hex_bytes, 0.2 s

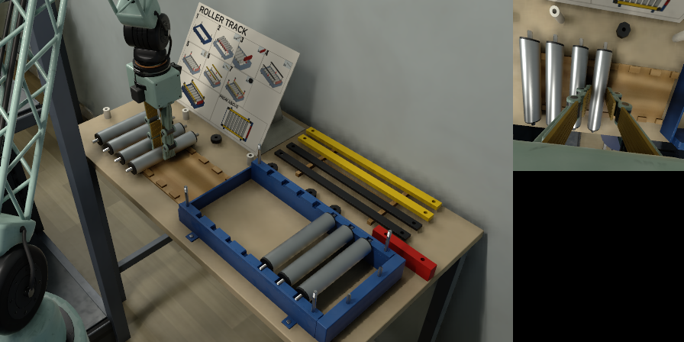R -248 944 1202, 0 100 0, 68 0 -73, 37. Camera 990, 0 65 76, 100 0 0

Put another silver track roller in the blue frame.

8008027A7800800800D82
